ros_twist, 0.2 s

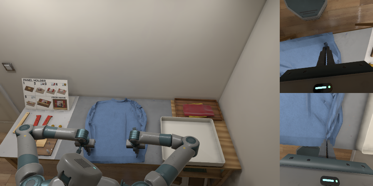R 485 -197 87, 13 -5 -99, -1 -100 5, 3. L 473 163 87, 12 5 -99, 0 100 5, 5. Base. Camera -168 -234 1349, 71 3 -70, 5 -100 2

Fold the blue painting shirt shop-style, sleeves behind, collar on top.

right_twist: {linear: {x: -0.033, y: -0.004, z: -0.055}, angular: {x: 0.02, y: -0.02, z: -0.01}}
right_gripper: {position: 0.003}
left_twist: {linear: {x: -0.031, y: 0.000, z: -0.060}, angular: {x: -0.01, y: -0.03, z: -0.01}}
left_gripper: {position: 0.003}
cmd_vel: {linear: {x: 0.000, y: 0.000}, angular: {z: 0.00}}
